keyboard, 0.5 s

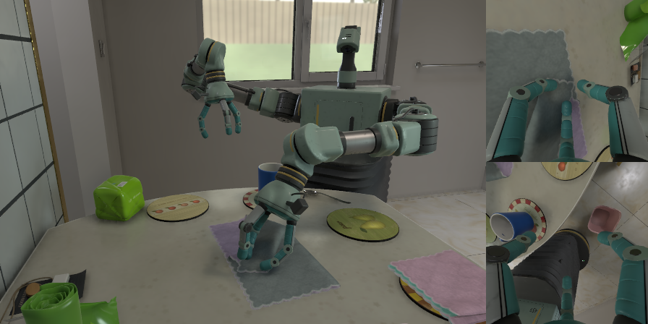R -61 223 1028, 14 97 -20, -29 23 93, 105, tips 0 -61 147, 53 30 146, -52 30 147. L 16 361 556, -47 79 -40, -59 -61 -52, 37, tips 0 27 147, 23 -13 147, -23 -14 147. Camera 393, 0 30 95, 100 1 0

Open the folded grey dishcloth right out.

L> f1 x1 index -1 -1 0 middle 1 1 0
